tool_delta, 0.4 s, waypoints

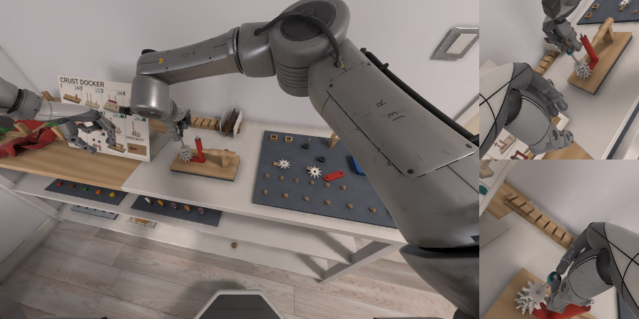R -211 382 493, -3 100 7, 13 -7 99, 2, tips 17 38 123, 19 65 124, 7 47 73, -11 45 65. L -402 327 376, 0 100 0, -63 0 -78, 30, tips 15 -28 135, 26 -74 136, 7 -74 135, -11 -44 71. Base. Head 0 46. Camera 531, 0 72 70, 100 0 0

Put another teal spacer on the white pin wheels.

R500500502500500500498t499503499i500496498m500500500r500500499 L500500500500500500499t500500500r500500500 B500500500 E500500
